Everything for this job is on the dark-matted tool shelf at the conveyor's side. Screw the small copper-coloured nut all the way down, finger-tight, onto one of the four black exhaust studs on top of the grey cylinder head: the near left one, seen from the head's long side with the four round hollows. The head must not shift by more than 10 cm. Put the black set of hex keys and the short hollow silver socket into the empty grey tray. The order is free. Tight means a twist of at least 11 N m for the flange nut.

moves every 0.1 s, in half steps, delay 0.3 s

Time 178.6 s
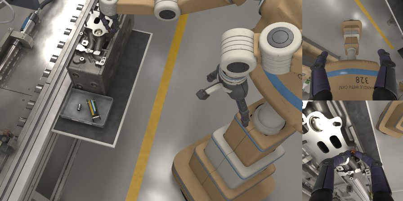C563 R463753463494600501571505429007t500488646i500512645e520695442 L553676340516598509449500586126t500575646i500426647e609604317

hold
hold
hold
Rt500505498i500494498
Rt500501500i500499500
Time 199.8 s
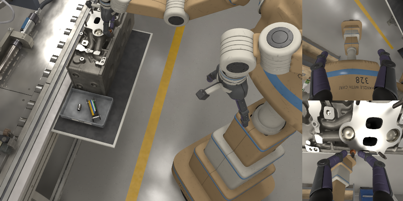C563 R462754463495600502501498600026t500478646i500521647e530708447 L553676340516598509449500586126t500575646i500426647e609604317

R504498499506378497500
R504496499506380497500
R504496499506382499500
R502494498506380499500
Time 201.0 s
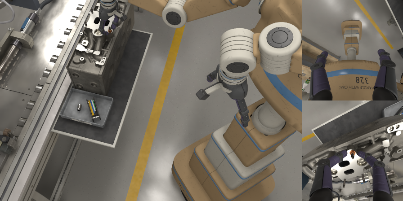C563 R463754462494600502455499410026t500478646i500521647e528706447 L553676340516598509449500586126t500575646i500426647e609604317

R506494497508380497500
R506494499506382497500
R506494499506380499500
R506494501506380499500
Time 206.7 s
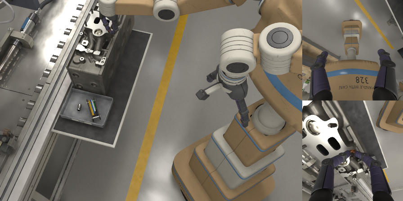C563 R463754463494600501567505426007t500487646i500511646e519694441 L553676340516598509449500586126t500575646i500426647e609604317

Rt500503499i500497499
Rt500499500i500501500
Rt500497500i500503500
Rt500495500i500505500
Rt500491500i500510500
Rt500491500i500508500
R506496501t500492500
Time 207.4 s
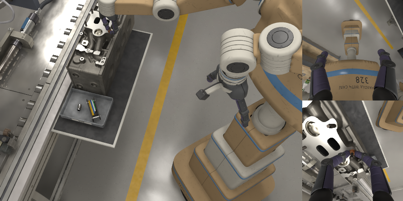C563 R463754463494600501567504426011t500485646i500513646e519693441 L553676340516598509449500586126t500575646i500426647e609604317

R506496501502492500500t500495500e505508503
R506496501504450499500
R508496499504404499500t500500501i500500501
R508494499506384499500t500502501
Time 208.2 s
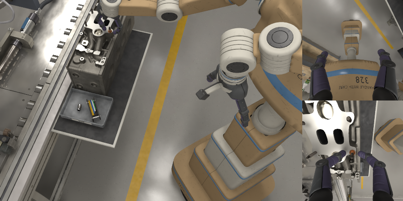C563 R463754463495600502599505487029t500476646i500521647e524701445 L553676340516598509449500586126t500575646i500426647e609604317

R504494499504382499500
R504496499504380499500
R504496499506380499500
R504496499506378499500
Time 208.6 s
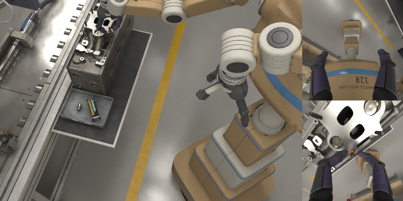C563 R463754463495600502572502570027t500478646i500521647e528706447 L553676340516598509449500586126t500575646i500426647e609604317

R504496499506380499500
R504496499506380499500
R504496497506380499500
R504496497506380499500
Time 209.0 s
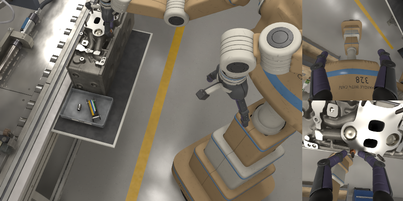C563 R462754463496600502490498600027t500478646i500521647e530708447 L553676340516598509449500586126t500575646i500426647e609604317

R506496499506380499500
R504496499506382499500
R504496499506378497500
R504496499506380497500
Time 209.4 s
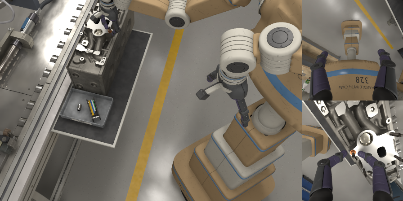C563 R462754463495600502422495563027t500478646i500521647e531710446 L553676340516598509449500586126t500575646i500426647e609604317

R504494499506382499500
R504496499506380499500
R504496499506380497500
R504494499506380497500
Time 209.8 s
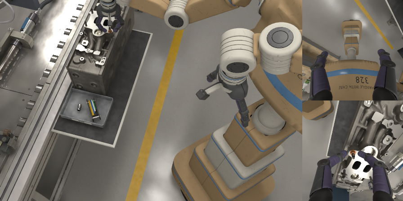C563 R463754462495600502405495468027t500478646i500521647e530709446 L553676340516598509449500586126t500575646i500426647e609604317

R506496499506382499500e482472515
R506496497506384499500
R504496497506382497500
R504496499506380497500
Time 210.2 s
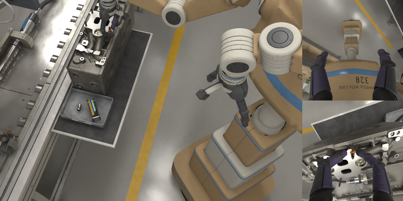C563 R463754463495600502467500406027t500478646i500521647e528706447 L553676340516598509449500586126t500575646i500426647e609604317

R506494499506378499500
R506494499506378499500
R506494499506380499500e490466528
R508494501506382497500
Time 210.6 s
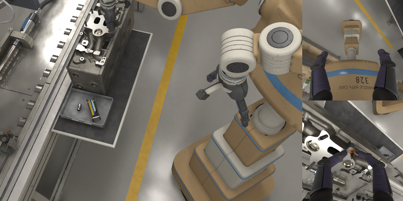C563 R463754463495600501552504415027t500478646i500521647e524699452 L553676340516598509449500586126t500575646i500426647e609604317

R508494499506390497500
R508494499504432499500
hold
hold
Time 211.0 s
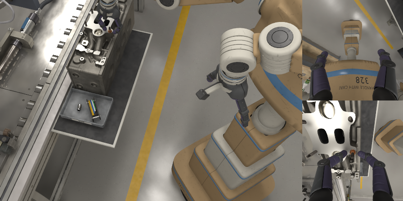C563 R463754464495600501599505488027t500478646i500521647e522692457 L553676340516598509449500586126t500575646i500426647e609604317

R506496497498500500500
hold
hold
Rt500506500i500494500
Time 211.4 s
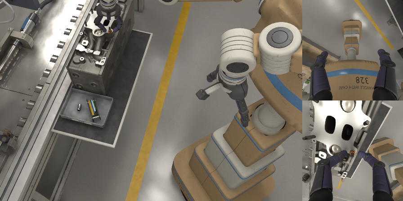C563 R463754464495600501600505508027t500478646i500521647e522691458 L553676340516598509449500586126t500575646i500426647e609604317

hold
Rt500506500i500494500
Rt500506500i500494500
Rt500506500i500494500
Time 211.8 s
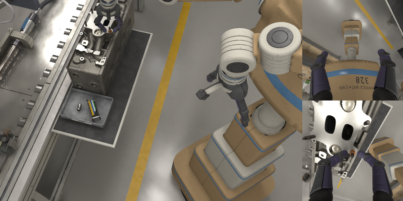C563 R463754464495600501600505508019t500482646i500518647e522691458 L553676340516598509449500586126t500575646i500426647e609604317

Rt500506500i500494500
Rt500503499i500495498
Rt500506497i500489495
Rt500510494i500483491
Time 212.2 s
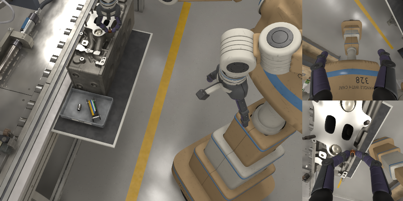C563 R463754463495600501600505508011t500487647i500514648e522691458 L553676340516598509449500586126t500575646i500426647e609604317

Rt500511494i500482491
R506494499500508500500t500512495i500481491
R506494499498550502500e503516490
R506494499496594503500i500481492
R506496499494614503500
R506496499494618503500e513534476
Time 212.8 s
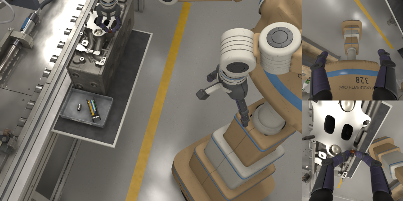C563 R463754463495600501600505501010t500488646i500513647e522693457 L553676340516598509449500586126t500575646i500426647e609604317

R508496499494622501500
R508496499494620501500
R506498497494618503500
R508498497496618503500
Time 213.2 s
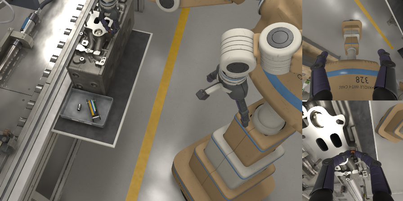C563 R463754463495600501566504425007t500488646i500511647e525699451 L553675340516598509449500586126t500575646i500426647e609604317

R508498497494620503500
R506498497494620501500
R506498497494620501500
R506498497494620503500
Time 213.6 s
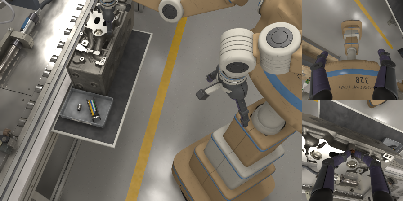C563 R463754463495600501483500401007t500488646i500512647e528705447 L553676340516598509449500586126t500575646i500426647e609604317

R506498497494620503500
R506498497494620503500
R504498497494620503500
R504498497494620501500
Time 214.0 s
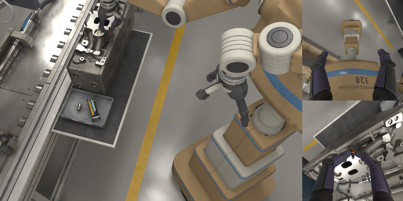C563 R463754462495600501412496452007t500489646i500512647e530709446 L553676340516598509449500586126t500575646i500426647e609604317

R504498497494620501500
R504498497494620501500
R506498499496620501500
R506498499496622501500
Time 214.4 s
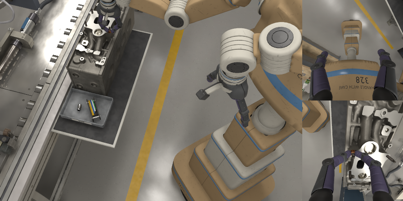C563 R462754462495600501408495538007t500489646i500512647e531710446 L553676340516598509449500586126t500575646i500426647e609604317

R506498499494620501500
R506498499494620501500
R506498499494618501500
R506498499494618501500
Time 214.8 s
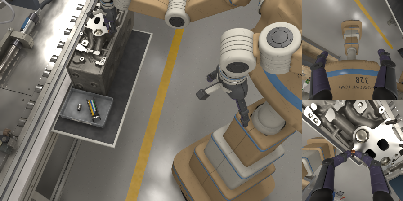C563 R462754463495600501474498596007t500489646i500512647e530709447 L553676340516598509449500586126t500575646i500426647e609604317

R506498499496620501500
R506498497496622501500
R506498497494622501500
R506498499494620501500
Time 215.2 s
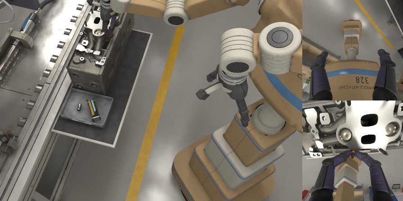C563 R462754463495600500558503582007t500488646i500511646e528706447 L553676340516598509449500586126t500575646i500426647e609604317

R506498499494618501500e475470483
R506496499494618501500i500485494
R506496499494620499500
R506496499496612499500e477462477
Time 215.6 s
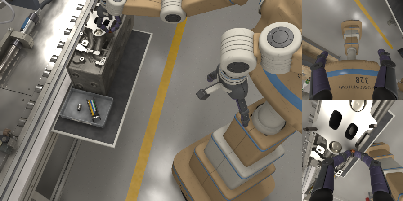C563 R463754464494600501599506515007t500488646i500511646e525702446 L554676340516598509449500586126t500575646i500426647e609604317

R506496499498570498500
R508496499
hold
R508496499502498500500
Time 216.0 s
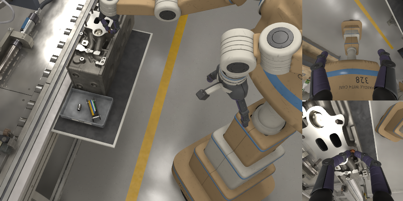C563 R463754463494600501571505430007t500488646i500511646e519694442 L553676340516598509449500586126t500575646i500426647e609604317

hold
hold
Rt500509496i500488495
Rt500503499i500496499
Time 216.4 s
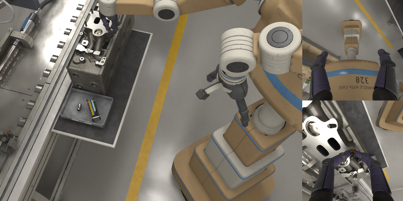C563 R463754463494600501567505426007t500488646i500511646e519694441 L553676340516598509449500586126t500575646i500426647e609604317

Rt500499500i500501500
Rt500497500i500503500
Rt500495500i500505500
Rt500491500i500510500
Rt500491500i500508500
Rt500492500
Rt500495499i500502500
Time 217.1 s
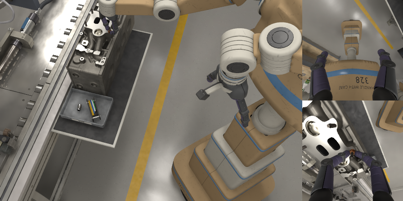C563 R463754463494600501567504426014t500484646i500515647e519694441 L553676340516598509449500586126t500575646i500426647e609604317

hold
R508496501500492500500t500501500
R506494499502450500500t500503501
R506494499506406499500t500504501
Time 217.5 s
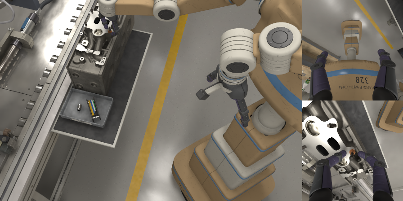C563 R463755463495600501568504427030t500475646i500521647e519694441 L553676340516598509449500586126t500575646i500426647e609604317

R506494499506386499500
R506494499506380499500
R506494499506382499500
R506496499506380499500
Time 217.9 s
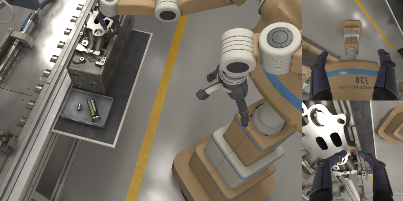C563 R463754463495600501594505466027t500478646i500521647e522698444 L553676340516598509449500586126t500575646i500426647e609604317

R506496499506380499500
R506494499506380499500
R506494499504380499500
R506496499504380499500
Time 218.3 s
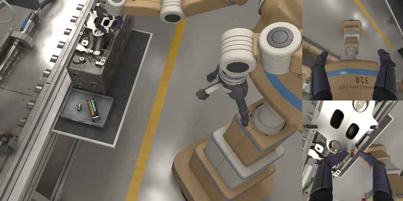C563 R463754463496600502591503542027t500478646i500521647e526703446 L553676340516598509449500586126t500575646i500426647e609604317

R504498499506380499500
R504496499506380499500
R504496497504382499500
R504496499504382499500
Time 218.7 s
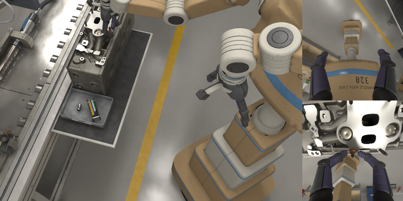C563 R463754463496600502513499599027t500478646i500521647e530708447 L553676340516598509449500586126t500575646i500426647e609604317

R504496499506382499500
R506496499506382499500
R504496499506380499500
R504496499506380499500
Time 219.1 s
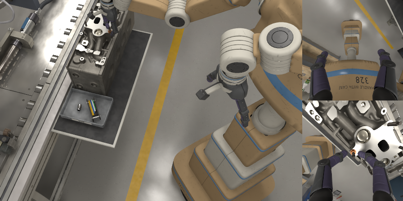C563 R462754463495600502430495572027t500478646i500521647e531710446 L553676340516598509449500586126t500575646i500426647e609604317

R504496499506380499500
R502496500506380499500
R502496500506378497500
R504496499506380497500
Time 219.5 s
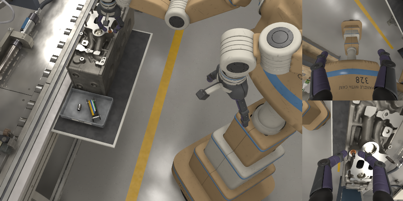C563 R463754462495600502401495490027t500478646i500521647e531710446 L553676340516598509449500586126t500575646i500426647e609604317

R506494499506380499500
R506494497506382499500
R504496497506380499500e480470517
R504494497506378499500
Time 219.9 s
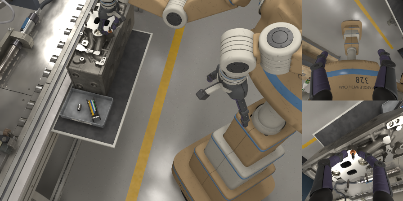C563 R463754463495600501446498416027t500478646i500521647e529707446 L553676340516598509449500586126t500575646i500426647e609604317

R504494499506382499500
R506496499508384497500
R506494499508380497500
R506494499506382499500
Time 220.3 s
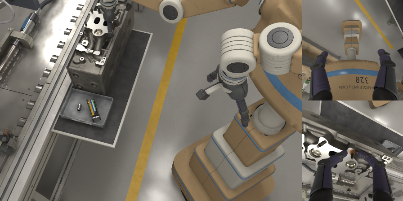C563 R463754463494600501522503403026t500478646i500521647e526703448 L553676340516598509449500586126t500575646i500426647e609604317

R508494499504382499500
R508494497504390497500
R508494499504430497500
R506494499502476500500
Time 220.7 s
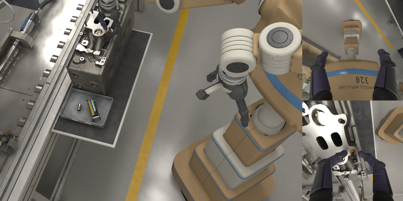C563 R463754463494600502594506466026t500478646i500521647e523694456 L553676340516598509449500586126t500575646i500426647e609604317

hold
hold
Rt500506500i500495500
hold
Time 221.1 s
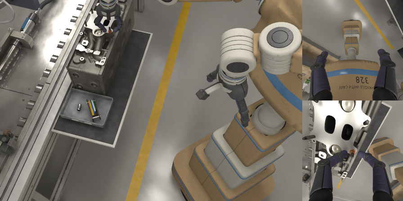C563 R463754463495600502600505508026t500478646i500521647e522691457 L553676340516598509449500586126t500575646i500426647e609604317

Rt500506500i500495500
Rt500506500i500495500
Rt500506500i500495500
Rt500506500i500495500
Rt500500499i500498500
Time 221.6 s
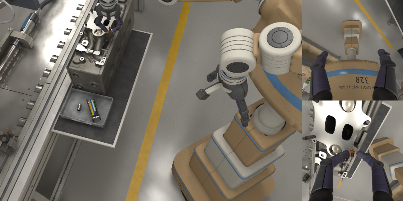C563 R463754464495600502600505508016t500485646i500517647e522691457 L553676340516598509449500586126t500575646i500426647e609604317

Rt500505497i500494497
Rt500509496i500488495
Rt500513495i500483492
R508494497498508500500
R508494497496548503500e505516491
R506496499494594503500e508528483
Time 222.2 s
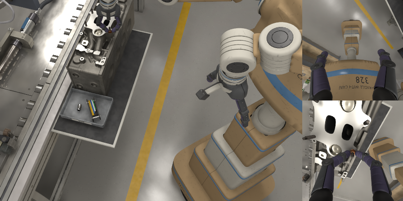C563 R463754463495600502600505508010t500488646i500514647e522691457 L553676340516598509449500586126t500575646i500426647e609604317

R508496499494618501500i500485494
R508496499494620501500
R508498499494622501500
R508498497494620501500
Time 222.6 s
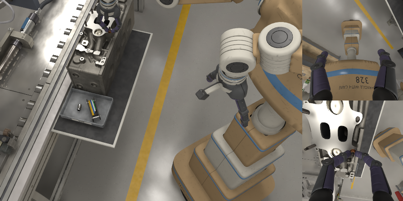C563 R463754463494600501593505463008t500488646i500512646e523696454 L553676340516598509449500586126t500575646i500426647e610604317

R508498497494620501500
R508498497496618503500
R508498497496618503500
R506498497494620501500
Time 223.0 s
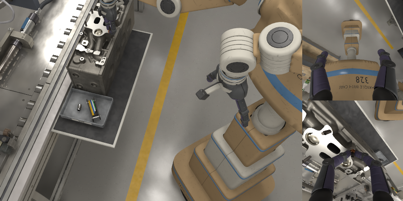C563 R463754463495600501537503407007t500488646i500512646e525701450 L553676340516598509449500586126t500575646i500426647e610604317

R506498497492620501500
R506500497494620503500
R505500495494622503500
R506498497494620503500
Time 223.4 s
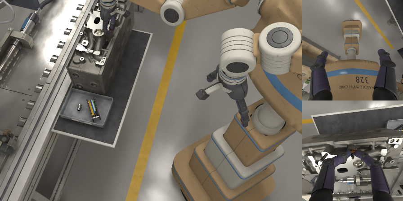C563 R463754463495600501442498418007t500489646i500512646e529707446 L553676340516598509449500586126t500575646i500426647e610604317

R504498497494618503500
R504500497494620501500
R504498499494620501500
R504498499496618503500
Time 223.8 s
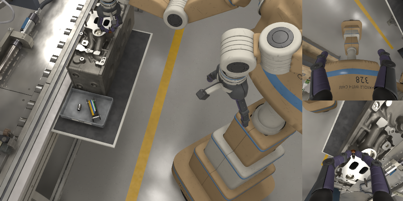C563 R463754462495600501400495494007t500490646i500513647e531710446 L553676340516598509449500586126t500575646i500426647e609604317

R504498499496618503500
R504498499494620501500
R504498501494620501500
R502498500496620503500
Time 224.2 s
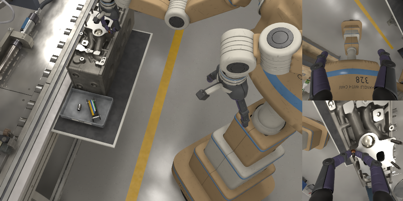C563 R462754463495600501434496575008t500489646i500514647e531710446 L553676340516598509449500586126t500575646i500426647e609604317

R500498500496620503500
R502498500494620501500
R502498500494618501500
R500498502496620503500
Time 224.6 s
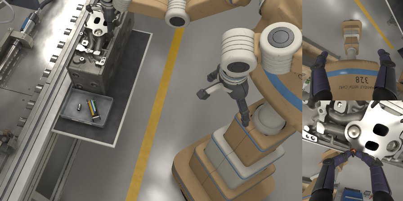C563 R463754463495600501518500598007t500489646i500513646e530708447 L554676340516598509449500586126t500575646i500426647e609605317

R499496506496622503500
R497496510496622503500
R500496512496618501500
R502496514496622501500
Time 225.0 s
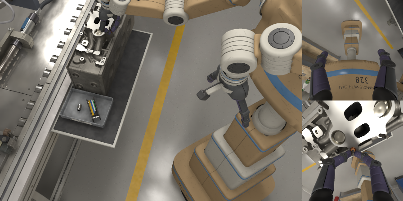C563 R464755462495600500588504548003t500490646i500510645e526704446 L554676340516598509449500586126t500575646i500426647e609605317

R504496518498620500500
R511496521498616500500t500509496i500491496
R515494518498574500500 L509496505500500500500
hold
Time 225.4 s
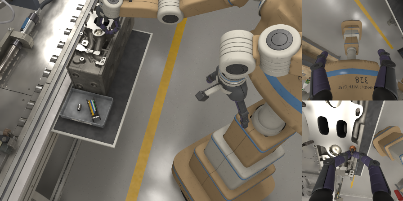C563 R462755460494600499593505463000t500493645i500505644e521697442 L553676339516598509449500586126t500575646i500426647e610604317

hold
hold
Ri500492496
R518496516506502497500t500501499i500498499
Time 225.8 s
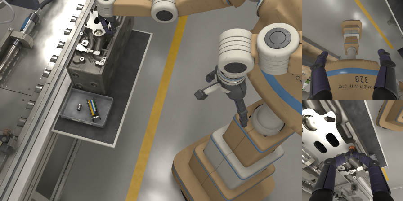C563 R461755461493600499568504427000t500495644i500504644e519694441 L553676340516598509449500586126t500575646i500426647e610604317

Rt500491501i500509502
R519496518504500497500t500485502i500516503
Rt500483502i500517503 L506498501
Rt500485502i500511502
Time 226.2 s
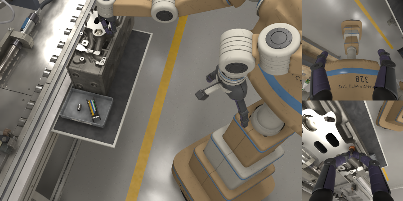C563 R462755461493600500568504426000t500495644i500504644e519694441 L553676340516598509449500586126t500575646i500426647e610604317

Rt500490501
Rt500493501
R501496490502492500500
R501496494504454499500t500498501e509514505
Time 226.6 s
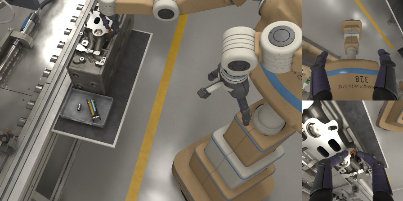C563 R464755464494600501567504426024t500479646i500520646e519694442 L554675341516598509449500586126t500575646i500426647e610604317

R506496499504414499500
R511494505506394499500t500502500
R511494505506392499500
R506494501506390499500t500504500
